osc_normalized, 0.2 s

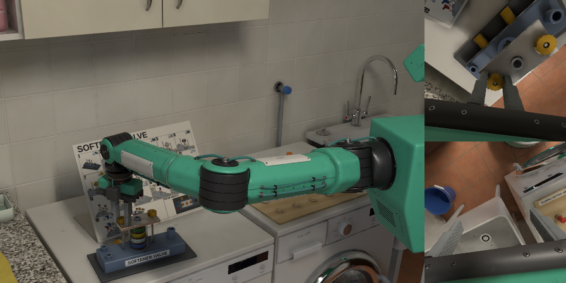R 461 -333 216, 0 0 -100, 0 100 0, 110. L 255 806 141, 1 -1 -100, -62 -78 0, 25. Base. Camera -1030 911 869, 90 -25 -37, -26 -97 2

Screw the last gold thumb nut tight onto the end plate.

[0.000, 0.000, 0.000, 0.000, 0.000, 0.000, -1.00, -0.002, -0.002, 0.000, -0.001, -0.015, -0.299, 0.79, 0.000, 0.000, 0.000]
